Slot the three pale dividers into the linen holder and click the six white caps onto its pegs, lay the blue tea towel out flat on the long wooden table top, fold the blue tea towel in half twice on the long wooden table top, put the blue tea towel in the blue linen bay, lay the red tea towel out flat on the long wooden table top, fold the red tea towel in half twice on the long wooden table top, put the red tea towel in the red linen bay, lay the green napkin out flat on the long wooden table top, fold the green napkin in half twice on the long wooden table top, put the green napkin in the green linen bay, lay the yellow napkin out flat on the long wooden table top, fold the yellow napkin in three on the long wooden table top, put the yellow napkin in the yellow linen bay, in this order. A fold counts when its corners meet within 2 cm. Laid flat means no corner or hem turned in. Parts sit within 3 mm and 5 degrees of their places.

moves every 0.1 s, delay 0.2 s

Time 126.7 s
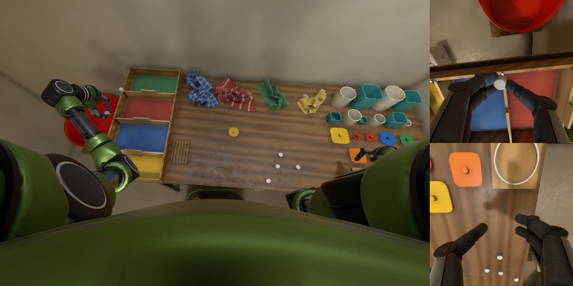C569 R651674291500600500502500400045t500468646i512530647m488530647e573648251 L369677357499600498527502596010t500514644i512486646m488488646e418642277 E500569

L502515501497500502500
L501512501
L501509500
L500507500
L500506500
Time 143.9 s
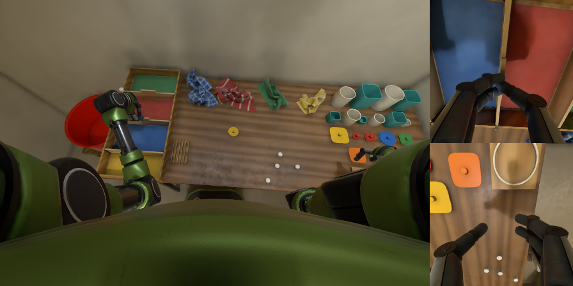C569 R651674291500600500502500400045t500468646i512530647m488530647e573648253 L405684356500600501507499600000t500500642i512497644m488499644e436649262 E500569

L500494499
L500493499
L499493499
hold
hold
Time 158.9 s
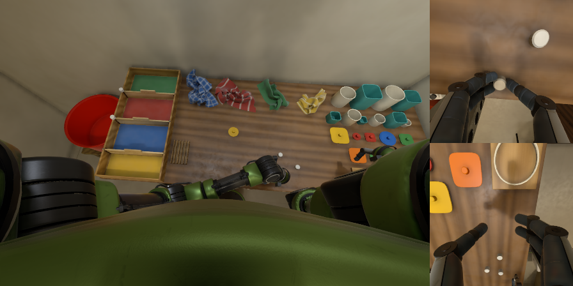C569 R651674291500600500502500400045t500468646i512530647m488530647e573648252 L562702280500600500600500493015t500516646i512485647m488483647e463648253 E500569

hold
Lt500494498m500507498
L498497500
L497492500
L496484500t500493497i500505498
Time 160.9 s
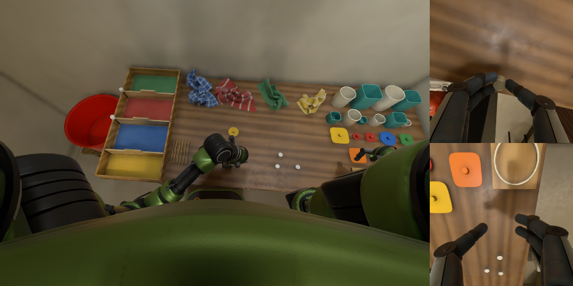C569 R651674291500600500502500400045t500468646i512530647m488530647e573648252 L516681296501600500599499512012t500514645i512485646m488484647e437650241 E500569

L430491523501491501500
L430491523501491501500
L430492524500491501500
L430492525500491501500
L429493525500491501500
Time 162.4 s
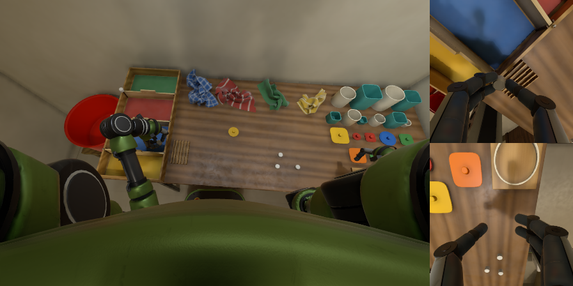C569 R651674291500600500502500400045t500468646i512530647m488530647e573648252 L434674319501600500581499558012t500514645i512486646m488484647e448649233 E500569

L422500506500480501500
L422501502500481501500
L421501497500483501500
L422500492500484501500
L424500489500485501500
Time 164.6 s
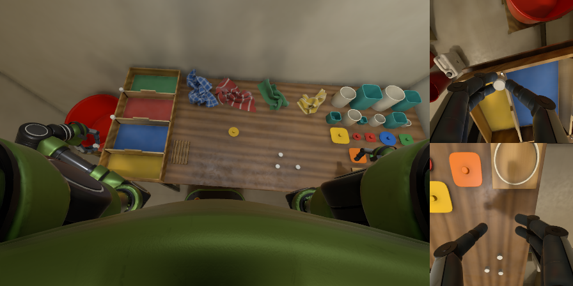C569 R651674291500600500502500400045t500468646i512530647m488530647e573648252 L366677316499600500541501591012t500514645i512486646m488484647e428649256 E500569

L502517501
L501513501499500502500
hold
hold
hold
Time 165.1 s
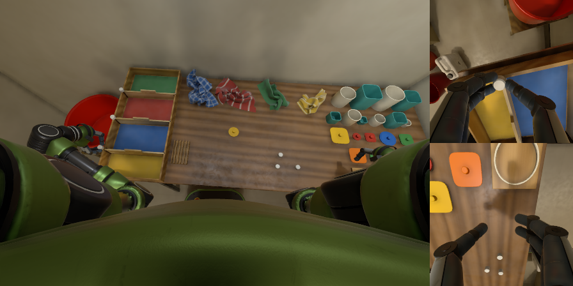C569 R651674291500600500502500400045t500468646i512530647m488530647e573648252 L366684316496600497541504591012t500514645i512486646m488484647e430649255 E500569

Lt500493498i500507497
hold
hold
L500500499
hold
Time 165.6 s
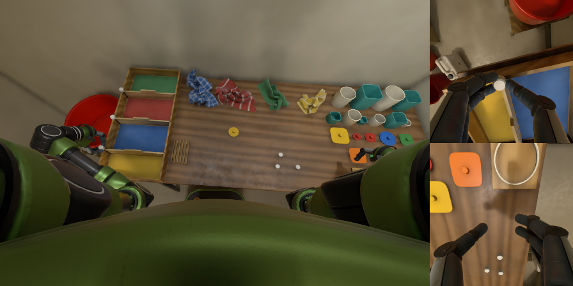C569 R651674291500600500502500400045t500468646i512530647m488530647e573648252 L366685317496600497541505591012t500514645i512486646m488485647e430649255 E500569

L500501499
L500502499
L499503499
L499504499t500492497i500505498
L499504499
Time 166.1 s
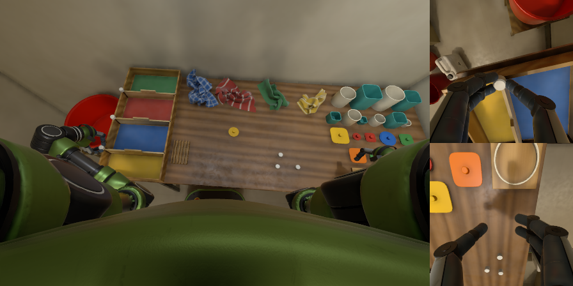C569 R651674291500600500502500400045t500468646i512530647m488530647e573648252 L366685317496600497541505591012t500514646i512487646m488485647e431649255 E500569

L499504499
L499504499
L499504499
hold
hold
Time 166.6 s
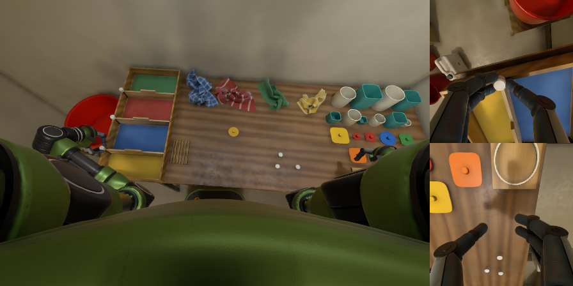C569 R651674291500600500502500400045t500468646i512530647m488530647e573648252 L366687317496600497541505591012t500514645i512486646m488485646e431649255 E500569

hold
Lt500496499i500503499m500504499
Lt500499500i500501500m500501500
Lt500502500i500498500m500499500
Lt500503500i500497500m500497500
Lt500504500i500496500m500496500
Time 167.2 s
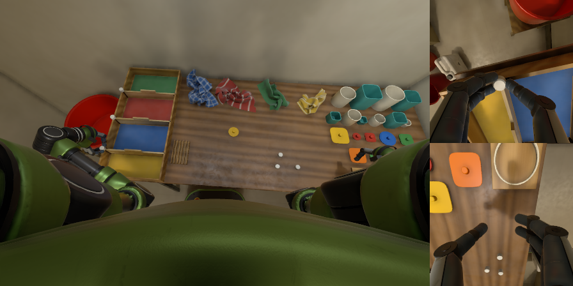C569 R651674291500600500502500400045t500468646i512530647m488530647e573648252 L366687317496600497541505591013t500515646i512486646m488484647e431649255 E500569

Lt500508500i500493500m500494500
Lt500509500m500495500
Lt500508500i500497501m500498500
Lt500506500
hold
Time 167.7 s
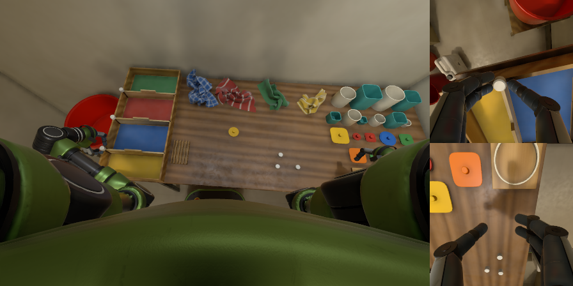C569 R651674291500600500502500400045t500468646i512530647m488530647e573648252 L366687317496600497541505591025t500521645i512479646m488478647e431649255 E500569

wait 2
Lt500500501
Li500499500
L500498499t500499501
L500496499
L500492499t500499500
L500488499t500498500
L500488499
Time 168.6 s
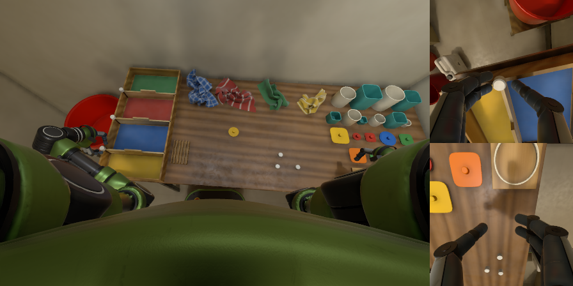C569 R651674291500600500502500400045t500468646i512530647m488530647e573648252 L366687316496600497541505591030t500525646i512478647m488478647e431649255 E500569

L500490499
L500493499
hold
hold
hold
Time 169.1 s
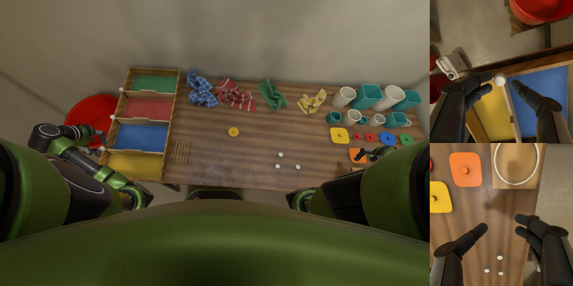C569 R651674291500600500502500400045t500468646i512530647m488530647e573648252 L366683316496600497541505591028t500523646i512478647m488478647e430649255 E500569

hold
Lt500494500i500506500m500505500
hold
Lt500494500i500506500m500505500
Lt500494500i500506500m500506500
Lt500494500i500506500m500505500
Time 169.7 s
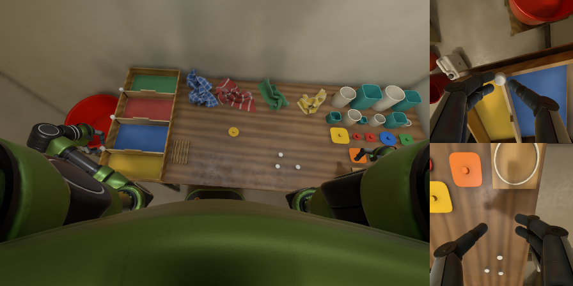C569 R651674291500600500502500400045t500468646i512530647m488530647e573648252 L366682316496600497541505591019t500518646i512482647m488482647e430649255 E500569

Lt500494500i500506500m500506500
Lt500494500i500506500m500506500
Lt500494500i500506500m500506500
Lt500494500i500506500m500506500
Lt500498499i500503499m500503499
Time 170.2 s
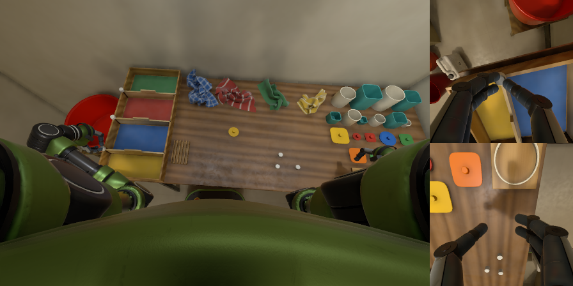C569 R651674291500600500502500400045t500468646i512530647m488530647e573648252 L366682316496600497541505591003t500510646i512490647m488490647e430649255 E500569

Lt500495498i500504498m500504498
Lt500493497i500506498m500505498
Lt500491496i500507497m500507497
Lm500506498
hold
hold
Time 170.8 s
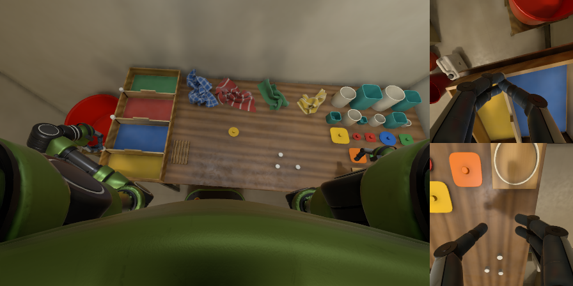C569 R651674291500600500502500400045t500468646i512530647m488530647e573648252 L366682316496600497541505591000t500503644i512496646m488496646e430649255 E500569

L500501499
L500502499
L500503499
L500505499
L500506499
L500508499
L500510498
L500511498
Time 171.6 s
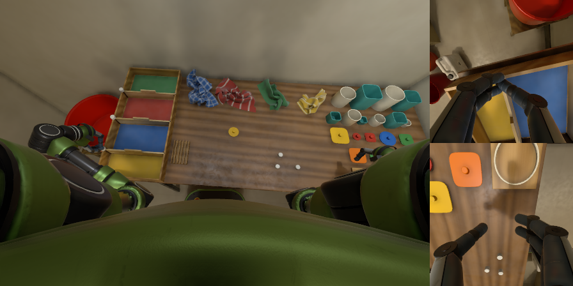C569 R651674291500600500502500400045t500468646i512530647m488530647e573648252 L366683317496600497541505591000t500503644i512496646m488496646e430649255 E500569

L499511498
L499512498
hold
hold
hold
L500510498
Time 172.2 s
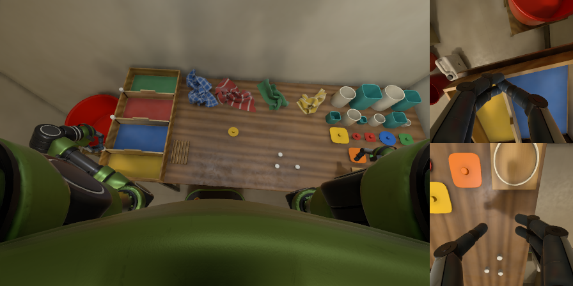C569 R651675291500600500502500400045t500468646i512530647m488530647e572648252 L366684317495600497541504591000t500503644i512496646m488496645e429649256 E500569

L500508498
L500504498
L500500498
L500498499
L500496499
L500496499
L500496499
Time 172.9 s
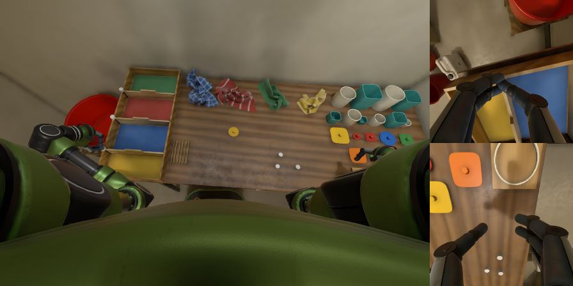C569 R651674291500600500502500400045t500468646i512530647m488530647e573648252 L366684317496600497541505591000t500503644i512496646m488496646e430649255 E500569

hold
hold
hold
Li500505498
Lt500500499i500500499m500499499
Lt500511501i500490501m500490501
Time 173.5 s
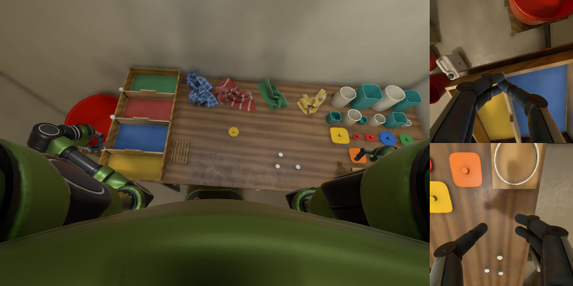C569 R651674291500600500502500400045t500468646i512530647m488530647e573648252 L366683317496600497541505591000t500503644i512496646m488496646e430649255 E500569

Lt500517501i500485501m500485501
Lt500518501i500484501m500484501
hold
hold
hold
hold
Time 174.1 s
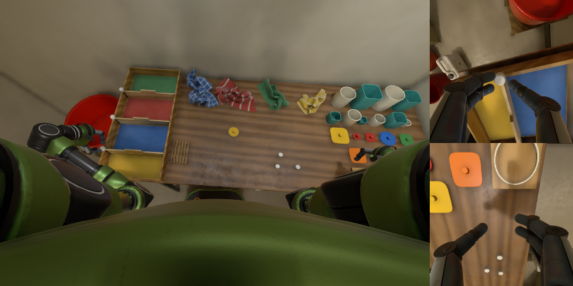C569 R651674291500600500502500400045t500468646i512530647m488530647e573648252 L366683317496600497541505591024t500521645i512481647m488480646e430649255 E500569

hold
L500502499
L500504499
L500507499
L500509499
L500509499
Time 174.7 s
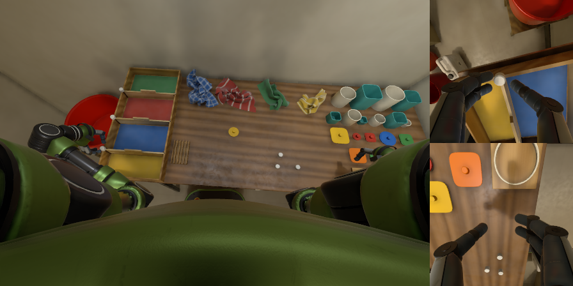C569 R651674291500600500502500400045t500468646i512530647m488530647e573648252 L366683317496600497541505591028t500523645i512478647m488478646e430649255 E500569

L500508499
hold
hold
hold
hold
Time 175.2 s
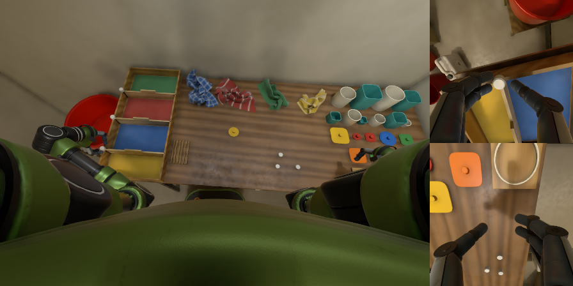C569 R651674291500600500502500400045t500468646i512530647m488530647e573648252 L367686317496600497541505591028t500523645i512478647m488478646e431649255 E500569

Lt500497500i500504500m500504500
Lt500496500i500505500m500505500
Lt500496500i500505500
Lt500496500i500505500m500505500
Lt500496500i500505500m500501500
L500500499t500496500i500505500m500499500
Lt500496501i500500499m500499500
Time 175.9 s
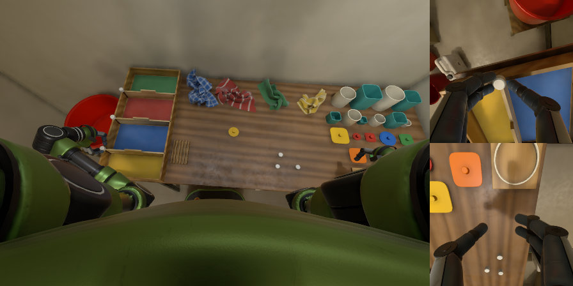C569 R651674291500600500502500400045t500468646i512530647m488530647e573648252 L367686317496600497541505591019t500519645i512483647m488482647e431649255 E500569

Lt500496501
Lt500500499i500502499m500501500
Lt500499499i500505499m500503499
hold
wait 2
L500499499
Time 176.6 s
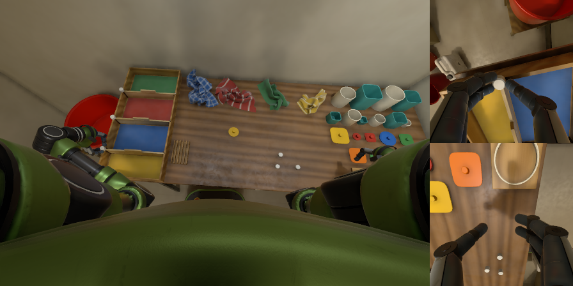C569 R651674291500600500502500400045t500468646i512530647m488530647e573648252 L366687317496600497541505591014t500515645i512485647m488482647e431649255 E500569

hold
L500497499
L500496499
L499496499
L499496499
hold
Lt500498499i500502500
hold
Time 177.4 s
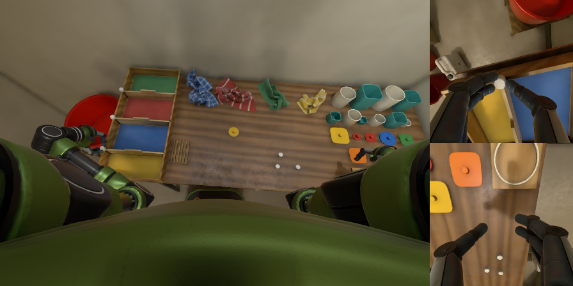C569 R651674291500600500502500400045t500468646i512530647m488530647e574648252 L366686316496600497541505591014t500515645i512487646m488483646e431649255 E500569

L500499499t500498499
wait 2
L500496498t500499500
L501491498t500501500i500500499m500499500
L502483499t500502500i500498500m500498500
L506477500500501500500t500508500i500490500m500493500
L517476503500504499500t500512501i500486501m500490501
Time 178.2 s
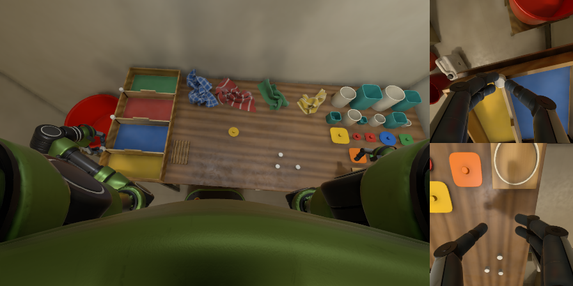C569 R651674291500600500502500400045t500468646i512530647m488530647e573648252 L366684316496600497541505591011t500514645i512488646m488484646e430649255 E500569

L531479505500507499500i500489500m500493500
L548485508501511498500m500496500
L561490511501514498500t500503500
L569493512501516497500
L572495513501516497500
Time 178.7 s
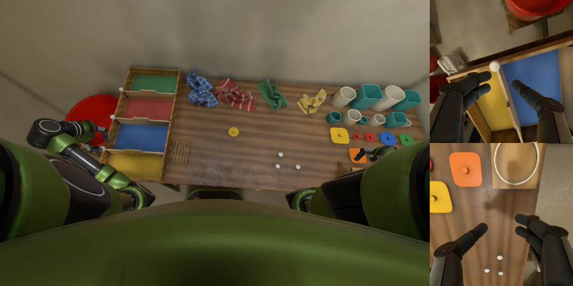C569 R651674291500600500502500400045t500468646i512530647m488530647e574648252 L374677318496600497546504589034t500526646i512475647m488475646e433650255 E500569

L573497512502517497500
L573498511502517497500
L574499509502517497500
L575499507501518498500
L575500503501518498500
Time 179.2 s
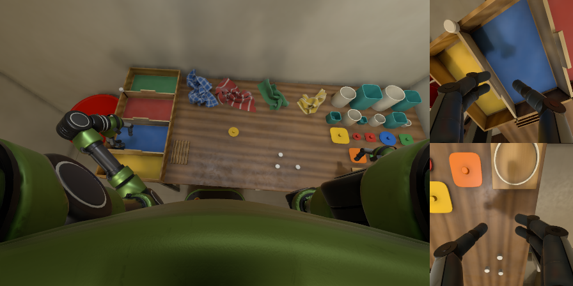C569 R651674291500600500502500400045t500468646i512530647m488530647e573648252 L401675323498600499564502577036t500527645i512474646m488474646e442650248 E500569

L575501500500519499500
L575502498500519499500
L575503497500519499500
L575503497500519499500
L576503497500519499500
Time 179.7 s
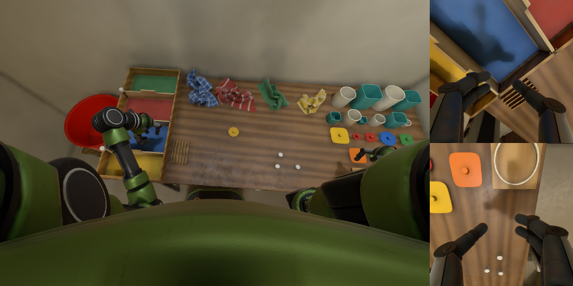C569 R651674291500600500502500400045t500468646i512530647m488530647e573648252 L430675325499600500581501559036t500527645i512474646m488474646e445650240 E500569

L576503497501519498500
L575503497501519498500
L574503498500518498500
L573503499500517499500
L574503498500515499500
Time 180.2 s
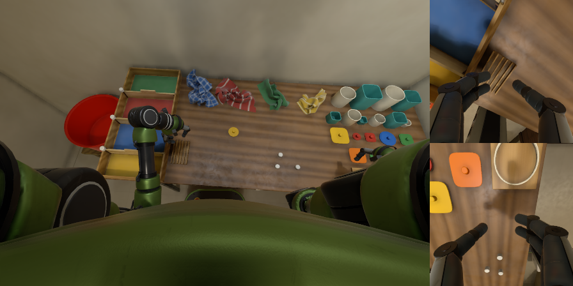C569 R651674291500600500502500400045t500468646i512530647m488530647e573648252 L460676324499600500593501537036t500527645i512474646m488474646e443650237 E500569

L574504497500513499500
L574506494500510499500
L574507492500508499500
L573508492500507498500
L573508493501506498500
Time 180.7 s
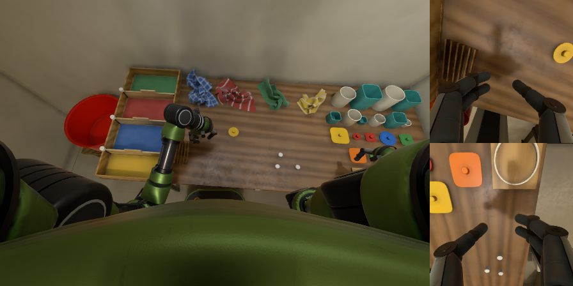C569 R651674291500600500502500400045t500468646i512530647m488530647e573648252 L488678324499600500598501518036t500527645i512474646m488474646e442650245 E500569

L573508494500506498500
L574508493500505499500
L575507492500506499500
L575507490501506499500
L576508489500506499500
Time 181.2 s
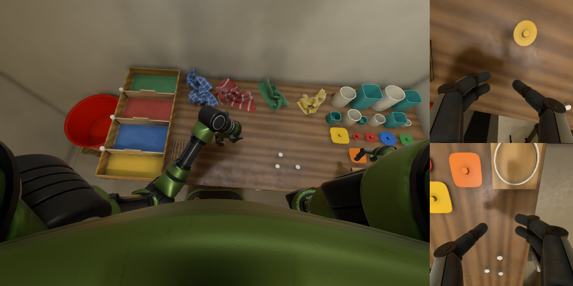C569 R651674291500600500502500400045t500468646i512530647m488530647e573648252 L516681321499600500600501509036t500527645i512474646m488474646e449650254 E500569

L575510489500505499500
L575510491500505499500
L574509492500505499500
L574508492501506499500
L573509490501506499500
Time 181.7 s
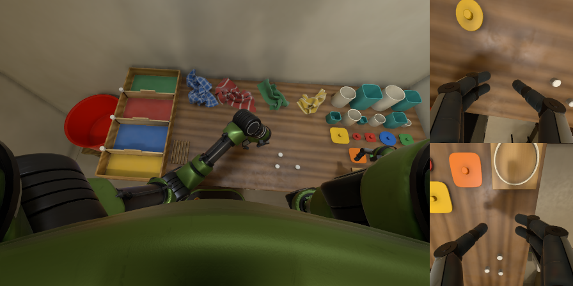C569 R651674291500600500502500400045t500468646i512530647m488530647e573648252 L545685317499600499600501502036t500527645i512474646m488474646e463647263 E500569

L567515490501505499500
L559522491500504498500
L544529493
L529531495
L516528496
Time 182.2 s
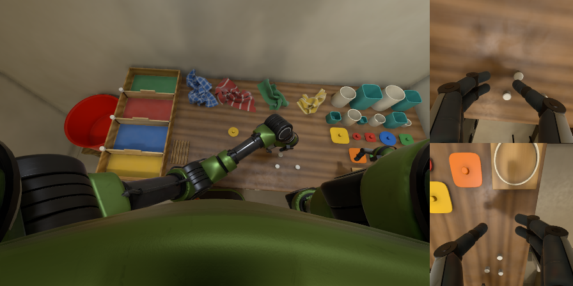C569 R650674291500600500502500400045t500468646i512530647m488530647e572648251 L572690314499600500600501494036t500527645i512474646m488474646e481639270 E500569

L507523497501500499500
L502516498
L500511498
L500506499
hold
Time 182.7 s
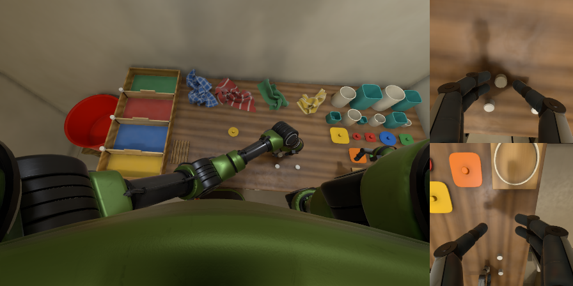C569 R650674291500600500502500400045t500468646i512530647m488530647e572648251 L580700313500600500600500493036t500527645i512474646m488474646e487635271 E500569

hold
hold
hold
Lt500495500i500505500m500504500
hold
Lt500495500m500504500
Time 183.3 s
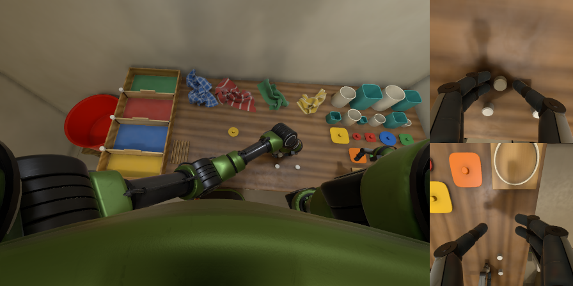C569 R650674291500600500502500400045t500468646i512530647m488530647e572648251 L580702313500600500600500493036t500527645i512474646m488474646e488635271 E500569

Lt500495500i500505500m500504500
Lt500495500i500505500m500504500
Lt500495500i500505500m500504500
Lt500495500i500505500m500504500
Lt500495500i500505500m500504500
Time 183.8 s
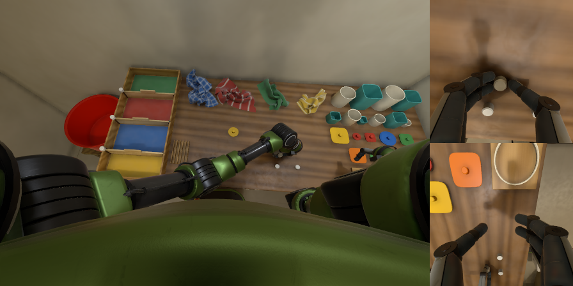C569 R650674291500600500502500400045t500468646i512530647m488530647e572648251 L580702313500600500600500493021t500519645i512482646m488480646e488635271 E500569

Lt500495500i500505500m500504500
Lt500499500i500501500m500501500
Lt500496498i500502499m500503499
Lt500493497i500505498m500505498
Lt500491496i500507497m500507497
hold
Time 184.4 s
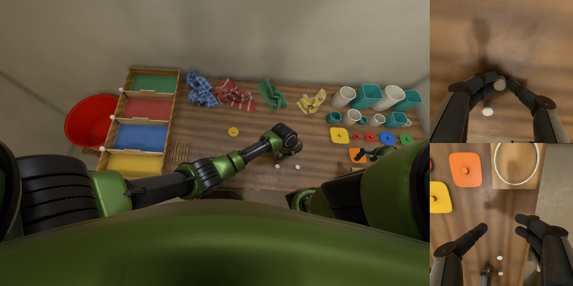C569 R650674291500600500502500400045t500468646i512530647m488530647e572648252 L580702313500600500600500493014t500516646i512485647m488483647e488635271 E500569

Lm500507498
Lm500508498
Li500503499
hold
hold
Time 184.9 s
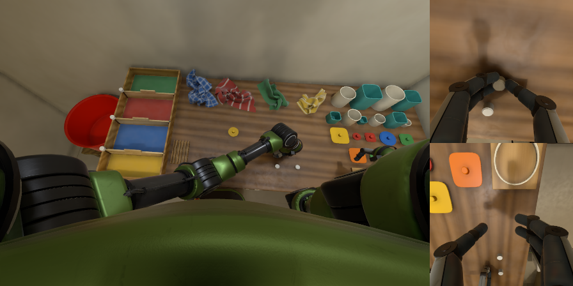C569 R650674291500600500502500400045t500468646i512530647m488530647e572648251 L580702313500600500600500493011t500514644i512488646m488483647e488635271 E500569

L498494499
L497488499
L496477500
L494469501
L487464504500499500500
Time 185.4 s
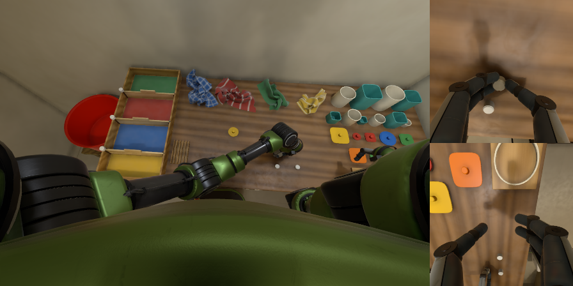C569 R650674291500600500502500400045t500468646i512530647m488530647e572648251 L580700313500600500600500493011t500514644i512488646m488483647e487635271 E500569

L479465508500498500500
L466470516500496500500t500493498m500509497
L455477523500493501500
L446484530500491501500
L440489533500490501500
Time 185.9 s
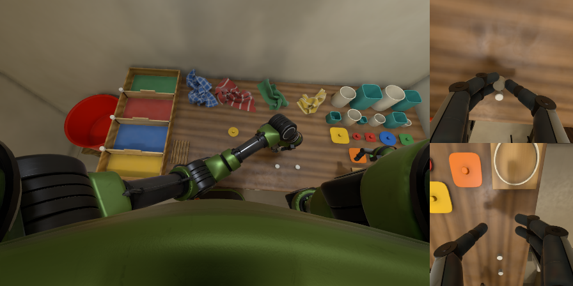C569 R650674291500600500502500400045t500468646i512530647m488530647e572648252 L573688316501600500600499496011t500513645i512488646m488483647e483638271 E500569

L436492535500489500500
L434492536500489500500
L434492536500489500500
L433491536500489501500
L433491536500489501500
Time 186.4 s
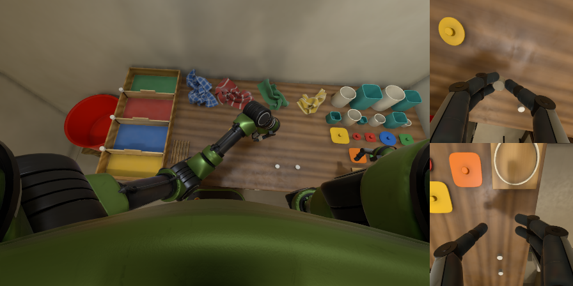C569 R650674291500600500502500400045t500468646i512530647m488530647e573648251 L550684329501600500600499510011t500513645i512488646m488483647e470643270 E500569

L433490537500489501500
L433489536500489501500
L433488536500489500500
L433489536500489500500
L432489537500489501500m500510496
